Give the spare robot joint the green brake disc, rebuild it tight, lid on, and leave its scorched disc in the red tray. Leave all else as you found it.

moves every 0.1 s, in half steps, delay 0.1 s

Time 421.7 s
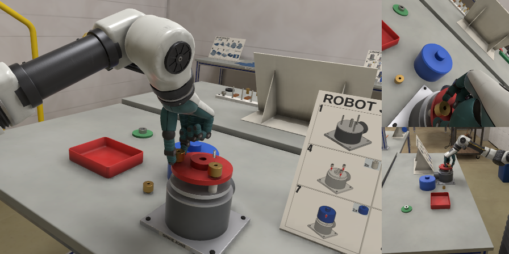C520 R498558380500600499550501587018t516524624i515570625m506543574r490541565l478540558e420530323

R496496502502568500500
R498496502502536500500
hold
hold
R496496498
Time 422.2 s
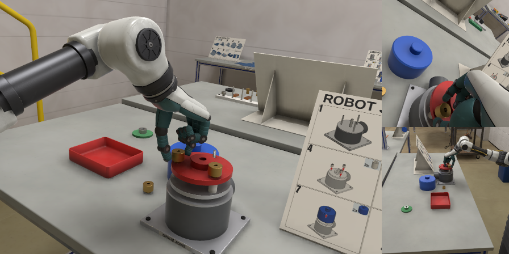C520 R498558380500600500579500562018t516524624i515570625m506543574r490540566l479539560e417533317

hold
hold
Rt500504500i500497500
hold
hold
Rt499503500i499497500
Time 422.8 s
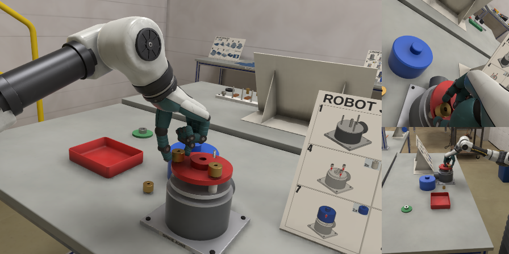C520 R498558380500600500578500562014t516527624i516569625m506543574r490540566l479539560e417532317

Rt499498500
Ri500497500
R498496500t500498500i500496500
Rt500505499i500497499l500500499
Rt501511498i501493498m500500498r500500498l500500498
Rt500504500i500499500m500500501r500501500l500501500
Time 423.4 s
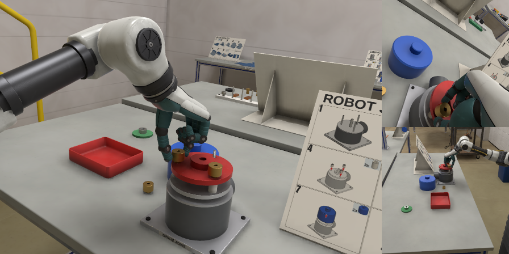C520 R498558380500600500578500562013t515526624i515564625m506543574r490540566l479539560e417532317

Rt500502500i500498500m500500501
Rt501507498i501493498m500500499r500501499l500501499
Rt501512496i502487496m500500497r500500497l500500497
hold
Rt501513497m500500497r500500497l501500498
Rm500500497r500500497l501501498
Rm500500497l501501498
Rm500500497r500500497l500500498
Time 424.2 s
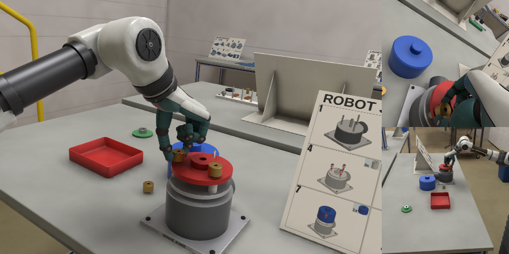C520 R498558380500600500578500562009t515529624i516562624m506543569r490541561l479540555e417532317

R498496500500494500500m500500497l500500498
R496496500500464500500
R496498498498432500500m500500497r500501497l500501498
R498498498500416500500
R500498498500412500500
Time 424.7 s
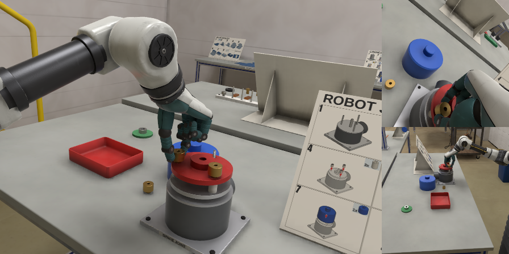C520 R497558380500600499557501582009t516529624i516563625m506543565r490541558l479541552e418531318

R498498500500418500500m500501499r499501499l500501499
R496498500500430500500
R496498500500440500500
R496498500500446500500
R494498503498462500500t497511497i501488497m500501499r500501499
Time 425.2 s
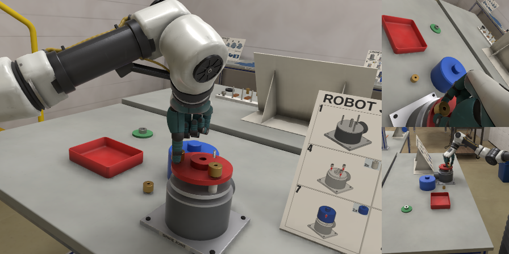C520 R497558380500600500498500600009t518530624i516563625m506544563r490542556l478542551e425526338

hold
R494498501498496498500
hold
hold
hold
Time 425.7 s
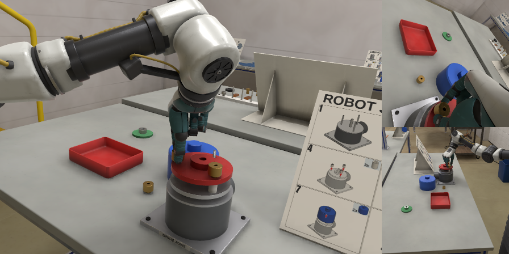C520 R497558380501600500485500599010t517529624i515562625m506545562r490543556l478542551e427520346

Rt498508498i501493498
Rt500501500i500499500
Rt500498500i500502500
Rt500496500i500504500
Rt500496500i500505500
hold
Rt499499500i500503500m500499503r500499502l500499502
Ri500502500m500498507r500499504l501498503
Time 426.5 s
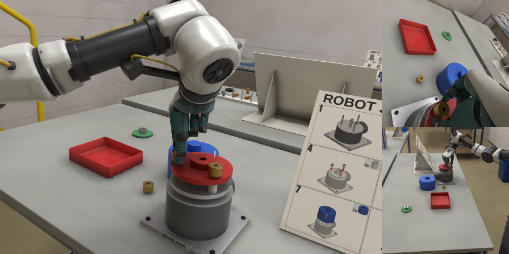C520 R497559380501600500486500599018t517524625i515568625m506545562r490543556l478542551e427520346

Rm500498508r500497505l501498506
Rt499500500i500501500m500499507r500499506l500499503
R494496499500508500500t499500500
R496496498500526500500m500501503r500500504l500500502
R494494499500544500500r500500502
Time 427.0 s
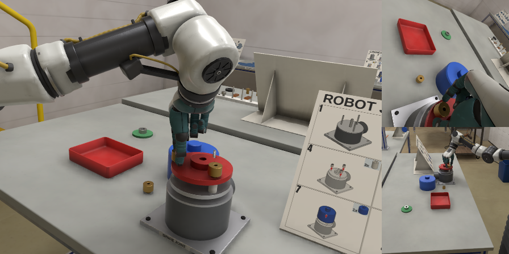C520 R497559380500600499489501599018t516524625i515570625m506543572r490541563l478540556e426521346

R494494499500552500500m500501502r500500502
R494496499502560500500l500500502
R496496498502574500500r500500501
R494496499502584500500
R494496501502588500500l501499501
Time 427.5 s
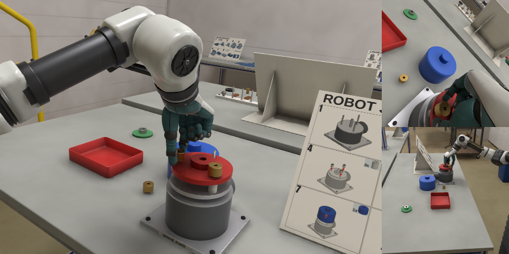C520 R497558380500600499541501591018t515524625i515570625m506544574r490540566l478540559e421530325

R496498502502584500500
R498496504502556500500
R498496502502526500500
hold
hold
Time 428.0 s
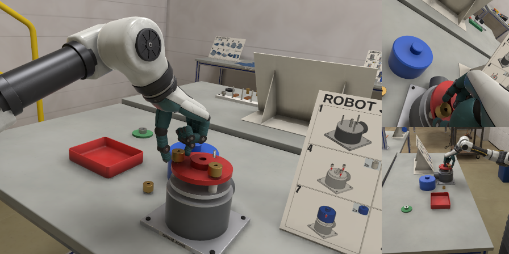C520 R498558380500600500579500562018t515524625i515570625m506544574r490540566l479539560e417532317

hold
Rt500505500i500496500
hold
Rt500505500
Rt500504500i500496500
Rt500503499i500499500
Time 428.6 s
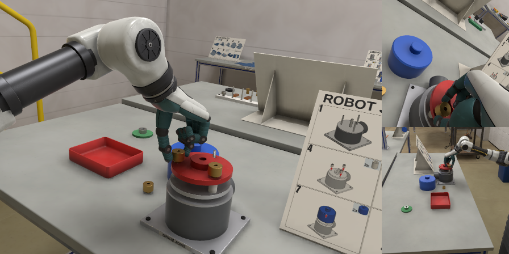C520 R498558380500600500579500562012t516528625i516566625m506544574r490540566l479539560e417532317

Rt500507498i500495499m500500498r500500498l500501498
Rt500510497i501492498m500500497r500500497l500500497
Rt500507498i501495498m500500497
Rt500508498i501494498m500500497r500500497l501500497
Rm500500497r500500497
Rt500509498i500493499m500500497l501501498
Rm500500497r500500497l500500498
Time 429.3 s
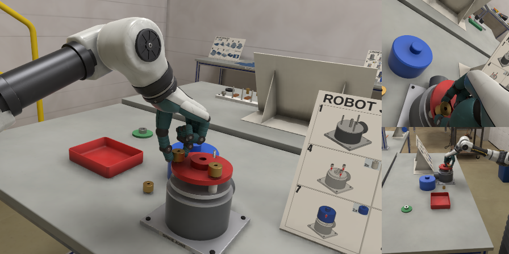C520 R498558380500600500579500562010t515529624i516564625m506544570r490540562l479539556e417532317

R496496500500484500500m500500497l500500498
R496496500498452500500i501493498m500500497r500501497l500500498
R498496498498426500500t501510498m500500497l500501498
R498496500500416500500i501491498r500501498
R498496500500414500500t500511497i502489497m500501498r500501498l500501499
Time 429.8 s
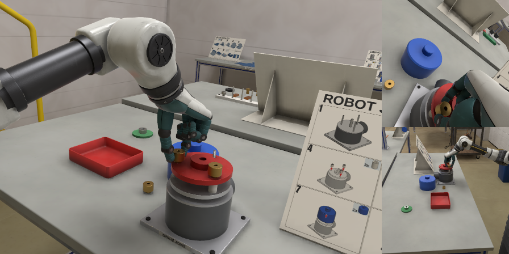C520 R497558380500600499559501581009t516530624i515564625m507544565r490541558l479540553e419530319

R498496502500420498500t498513496i502488496l500501499
R496496502500432498500i502487496r499501499
R496496500500440500500i502488496r499501499l500501499
R494496501500450500500t498514496
R494496503500468500500
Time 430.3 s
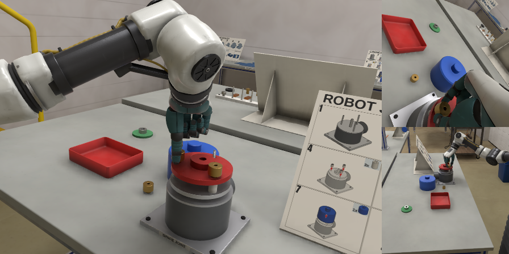C520 R497558379500600500500500600009t517530624i515563625m507545563r490542556l478541551e425525339

hold
R494496501
hold
Rt498513496i501490497r500501500
Rt499506499i500496499
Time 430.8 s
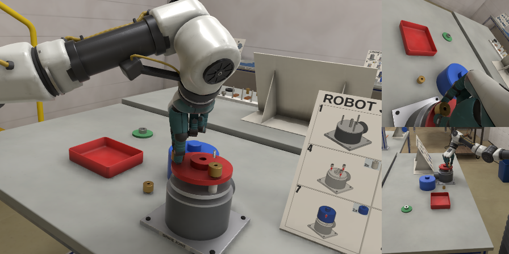C520 R497558379500600500485500599009t517530624i516563625m507545563r490542556l478542551e427520346

Rt500499500i500501500r500499500
Rt500498500i500503500r500499500
Rt500496500i500505500
Ri500503500
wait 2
Rt500499499i500501500m500499504r500499502l500499501
